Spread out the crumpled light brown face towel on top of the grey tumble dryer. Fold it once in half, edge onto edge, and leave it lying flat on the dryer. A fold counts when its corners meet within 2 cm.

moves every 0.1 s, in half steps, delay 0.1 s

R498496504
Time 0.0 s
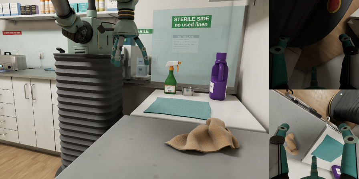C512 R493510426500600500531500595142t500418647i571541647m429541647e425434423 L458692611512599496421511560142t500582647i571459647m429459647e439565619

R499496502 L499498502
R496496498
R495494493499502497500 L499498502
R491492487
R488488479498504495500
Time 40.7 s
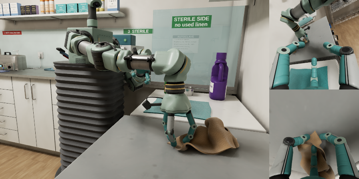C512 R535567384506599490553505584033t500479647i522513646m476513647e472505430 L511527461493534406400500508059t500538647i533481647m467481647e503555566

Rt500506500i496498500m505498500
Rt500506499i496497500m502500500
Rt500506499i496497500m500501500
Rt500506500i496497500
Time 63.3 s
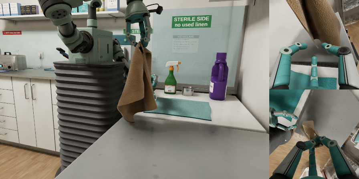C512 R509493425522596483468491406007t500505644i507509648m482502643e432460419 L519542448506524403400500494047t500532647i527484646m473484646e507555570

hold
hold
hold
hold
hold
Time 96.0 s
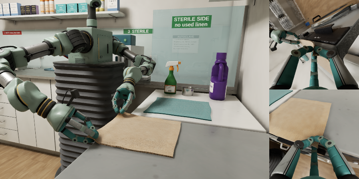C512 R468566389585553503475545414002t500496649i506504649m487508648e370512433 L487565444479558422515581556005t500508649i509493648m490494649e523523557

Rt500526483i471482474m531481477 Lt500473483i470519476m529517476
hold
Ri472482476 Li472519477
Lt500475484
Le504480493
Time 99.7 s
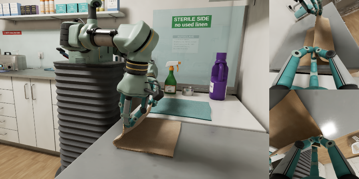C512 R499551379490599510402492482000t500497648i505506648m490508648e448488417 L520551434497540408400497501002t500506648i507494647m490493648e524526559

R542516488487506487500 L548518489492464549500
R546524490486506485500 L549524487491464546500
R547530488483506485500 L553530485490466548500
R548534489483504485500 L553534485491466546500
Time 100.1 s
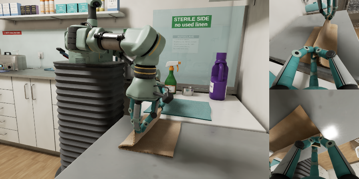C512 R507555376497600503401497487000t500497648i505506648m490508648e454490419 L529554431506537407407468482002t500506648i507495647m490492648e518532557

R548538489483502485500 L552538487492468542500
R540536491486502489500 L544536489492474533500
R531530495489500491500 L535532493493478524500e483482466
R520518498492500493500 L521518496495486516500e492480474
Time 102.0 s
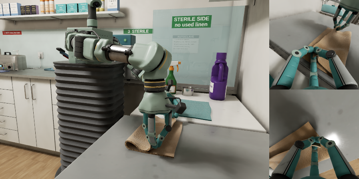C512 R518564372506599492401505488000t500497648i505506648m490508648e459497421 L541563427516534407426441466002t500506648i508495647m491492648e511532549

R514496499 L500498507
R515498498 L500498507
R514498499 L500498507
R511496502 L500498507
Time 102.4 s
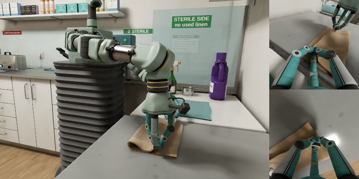C512 R520564371506599492401505488000t500497648i505506648m490508648e464497424 L541563427516534407426441466002t500506648i508495647m491492648e511531549

R507496504
hold
hold
hold
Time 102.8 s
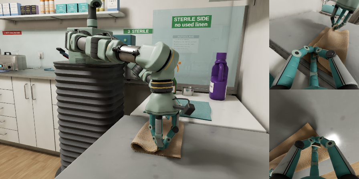C512 R522564371506599492401505488000t500497648i505506648m490508648e472497428 L542563427516534407426441466002t500506648i508495647m491492648e512531548

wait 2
Rt500523484i473482476m528482478 L496496507i472517478m528518477
R496496507t500512490i483487485m519487485 L496494507t500485490i481511486m519513485
Rt500489498i504499495m500498495e529504522 L498492508t500505496i500501495m501503494
R498496508t500474501i519508499m487506499 L497490510t500518499i513493499m488496498
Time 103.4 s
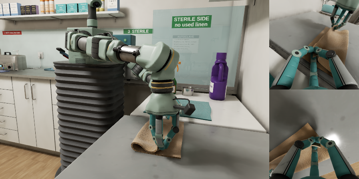C512 R522564370506599492401505488000t500496647i505505648m490507648e472497429 L542563427516534407426442466002t500506648i508495647m491492648e512531548

Rt500479500i521511501m485509500e525504520 L497490510t500520500i516490501m486494499
Rt500483500i518511502m486508502 L495490509t500516501i514491502m485492501
R494494510t500494499i507505501m494504501e497502498 L495492509t500505500i506496501m486491502
R497494510498500499500t500498500e482502487 L495492509m486491503
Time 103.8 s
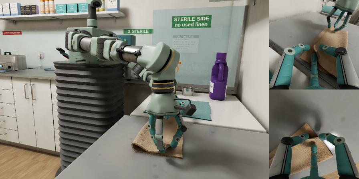C512 R523564370506599492401505488039t500473647i524513647m476514646e477497432 L543562427516534407426442466029t500526646i521488646m484492644e512530549

R506494501493500496500i499500500e484502488 L497494510m487491503
R516496493487500490500t500501500e481504484 L498496511t500499500m488492503
R527494490485500486500e480506490 L507498520m489492503
R529492490483500485500 L514498532
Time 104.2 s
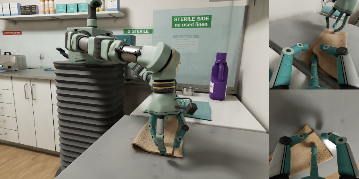C512 R525564369508599489401507488043t500471647i525515647m475515647e474497430 L543560427516534407426442466036t500527646i523487647m478488645e513530549

R529492490481500484500 L520498540
R530488488481500484500 L521498543m492493502
R527478490483500485500 L518490543
R520462493485500486500 L513478545m495495501
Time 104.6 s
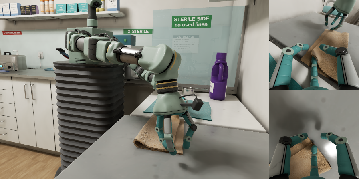C512 R530563366517596479402514487043t500471647i525515647m475515647e469498427 L546560432516534407426442466039t500526646i523487647m474485647e516532554

R506438501 L505460550m498497501
R492418514497500498500 L494438550m501499500
R474412531508500507500 L479416539m506504499e525502536
R460416548518500513500 L470404527m507505498
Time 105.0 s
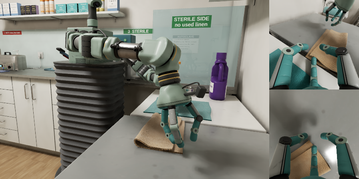C512 R533555365522594473403518486043t500471647i525515647m475515647e463494423 L548555439516534407426442466042t500526646i523487647m470481648e520536562

R451424559524500519500 L463400515
R447426562527500521500 L463404508m503503499
R447428562527500521500 L468418507
R451430559525500520500 L475436506m501501500
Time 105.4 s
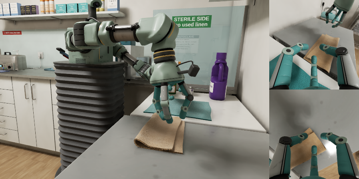C512 R526542373513598483401511488043t500471647i525515647m475515647e458486421 L543540442516534407426442466037t500526646i523487647m477486646e523535565

R459442550522500518500 L485462505
R469456540517500515500 L492480505
R481474524
R490486513
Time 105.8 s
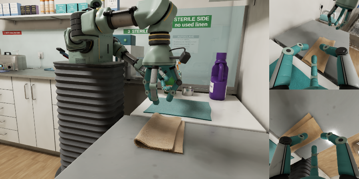C512 R519532382503600497401503489043t500471647i525515647m475515647e456479421 L540532443516534407426442466036t500526646i523487647m477487646e524533565

hold
hold
hold
R489510514500508500500t500492500i507504500m493504500
R480526525500518500500t500483500i514508500m486508500
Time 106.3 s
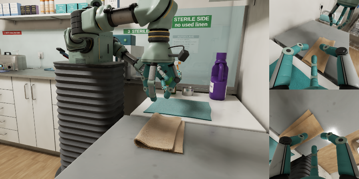C512 R518531383501600499401501489043t500471647i525515647m475515647e456478421 L540531443516534407426442466036t500526646i523487647m477487646e524533565

R470544535502528501500t500478500i519511500m481511500
R463552539502534501500
R461556542502536501500
R461556542500538500500
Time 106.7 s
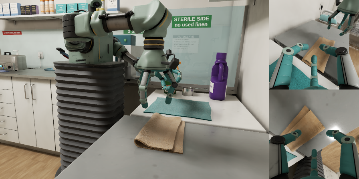C512 R514537387500600499400500502083t500449647i542525647m457525647e449482418 L540531443516534407426442466036t500526646i523487647m477487646e524533565

R463556543502536501500
R468554539503536499500i501500500
R475548530503528499500
R483540520500518500500
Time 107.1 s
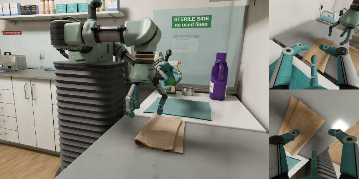C512 R508547394500600499403500524089t500447647i545526647m455527647e440487415 L540531443516534407426442466036t500526646i523487647m477487646e524533565

R493532512500508500500
R497530510
R500528504
R501528503
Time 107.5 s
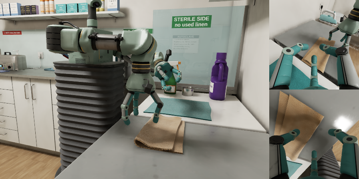C512 R506554396500600500405500531089t500447647i545526647m455527647e438491415 L540531443516534407426442466036t500526646i523487647m477487646e524533565

R503528502
R503526502
R502516501
R499506502
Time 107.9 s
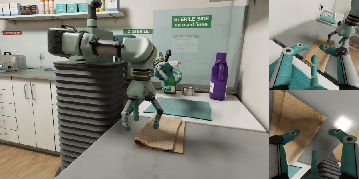C512 R507560396500600500405500531089t500447647i545526647m455527647e439493415 L540531443516534407426442466036t500526646i523487647m477487646e524533565

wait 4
R499496502
hold
hold
R501496503
hold
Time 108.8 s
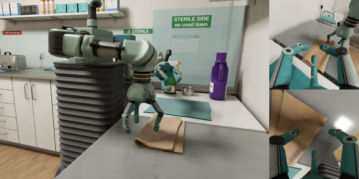C512 R507561396500600500405500531089t500447647i545526647m455527647e439494415 L540531443516534407426442466036t500526646i523487647m477487646e524533565

hold
hold
R504500500
R511502497
R516504496
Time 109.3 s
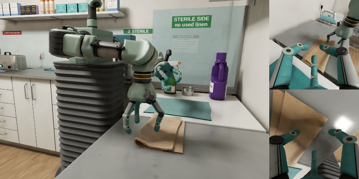C512 R508561396500600500405500531089t500447647i545526647m455527647e439494415 L540531443516534407426442466036t500526646i523487647m477487646e524533565

R518504497
R518502497
R518502497
R517502499
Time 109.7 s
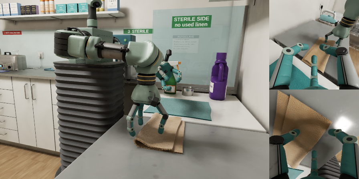C512 R511562394500600500405500531089t500447647i545526647m455527647e443494416 L540532443516534407426442466036t500526646i523487647m477487646e524533565

R517502499
R515502498
R515504498
R510502499
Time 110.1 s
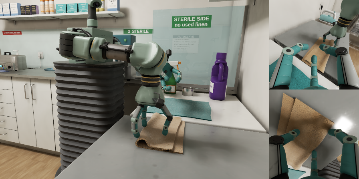C512 R514563394500600500405500531089t500447647i545526647m455527647e447495417 L540531443516534407426442466036t500526646i523487647m477487646e524533565

hold
hold
R499496502
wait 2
R499502502m499499499
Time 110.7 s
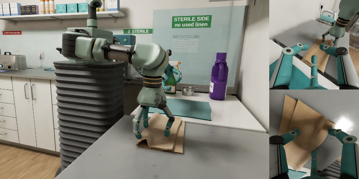C512 R515564393500600500405500531090t500447647i545526647m454527647e449495418 L540531443516534407426442466036t500526646i523487647m477487646e524533565

R501506503
R501510503
R501510503
hold
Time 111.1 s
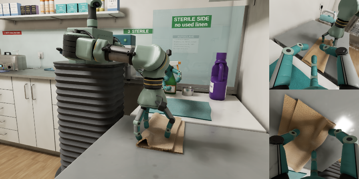C512 R516565393500600500405500531090t500447647i545526647m453526646e450496418 L540531443516534407426442466036t500526646i523487647m477487646e524533565

R499502502m501500501
hold
Rm502500501
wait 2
R498498503
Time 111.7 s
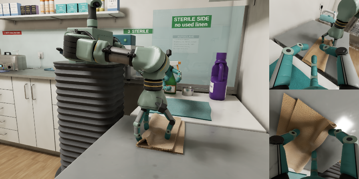C512 R516566393500600500405500531090t500447647i545526647m454527647e450497418 L540531443516534407426442466036t500526646i523487647m477487646e524533565

R499500502
hold
R501500503
Rt500499500
hold
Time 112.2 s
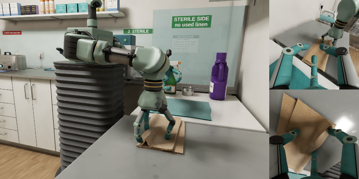C512 R516567393500600500405500531089t500447647i545526647m454526647e450497418 L540531443516534407426442466036t500526646i523487647m477487646e524533565

hold
R498500503t500495500
Rt500490501
hold
Rt500492500
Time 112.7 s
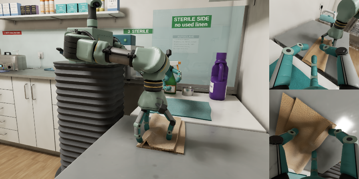C512 R516567393500600500405500531093t500441647i546526647m455526647e450497418 L540531443516534407426442466036t500526646i523487647m477487646e524533565

Rt500492500
Rt500492500
Rt500493500
Rt500493500
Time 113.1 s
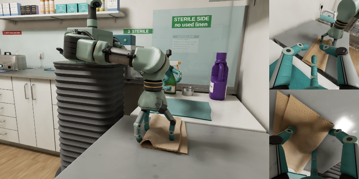C512 R516567393500600500405500531099t500433648i546526647m455526647e450497418 L540531443516534407426442466036t500526646i523487647m477487646e524533565

Rt500493500
Rt500493499
Rt500494499
hold
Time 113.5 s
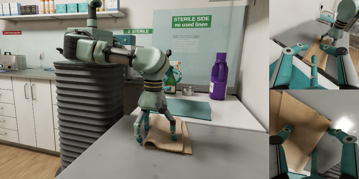C512 R516567393501600500405501531104t500425647i546526647m455526647e450497418 L540531443516534407426442466036t500526646i523487647m477487646e524533565

hold
hold
R498484503t500516500i498499500m502499500
R499472502t500521500
R502464501500498500500t500519500
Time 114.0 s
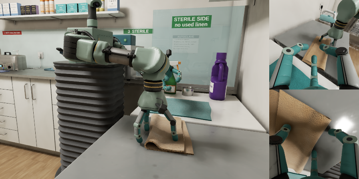C512 R516567393500600500405500531104t500425647i545526647m455526647e450497418 L540531443516534407426442466036t500526646i523487647m477487646e524533565

R504462500499494497500t500513500
R512466500497486493500t500499500i497499500m503498500
R515474498496480491500t500505500i487493498m513492498
R518486497498480492500t500503500i500500499m500500499
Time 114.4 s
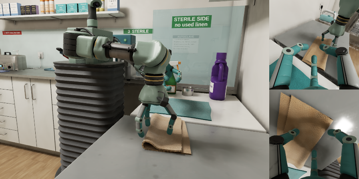C512 R517561392502600499404502528087t500445647i543525647m457525647e450494418 L540531443516534407426442466036t500526646i523487647m477487646e524533565

R515500498500484493500t500505499i504502500m496502500
R512510500t500503500
R506514501499496497500
R505514503t500501500
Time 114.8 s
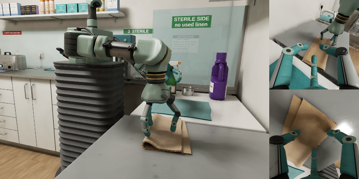C512 R520561391506600499402506519083t500449647i543525646m458524647e451495418 L540532443516534407426442466036t500526646i523487647m477487646e524533565

R502514504
R503514502
R503514502
R503512502
